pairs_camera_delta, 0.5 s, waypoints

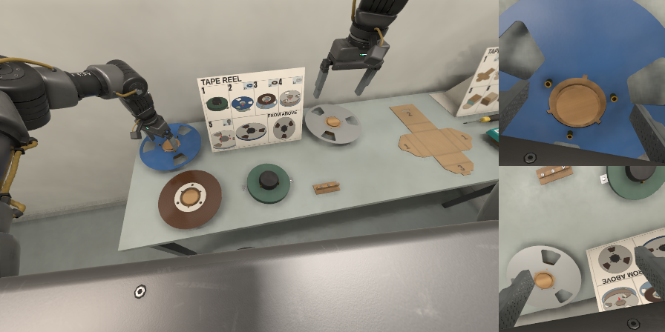R 245 -206 486, 0 53 85, -99 9 -6, 110. L -360 -100 739, 0 53 85, -91 -34 22, 110. Base. Head -6 58. Camera 646, 0 -53 -85

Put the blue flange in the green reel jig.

R: position x=+0 y=+1 z=+0 | L: position x=-1 y=+3 z=+5 rotation rx=+0.3 ry=+0.2 rz=+0.4 | base forward=+0 left=+0 turn_left=+0.0
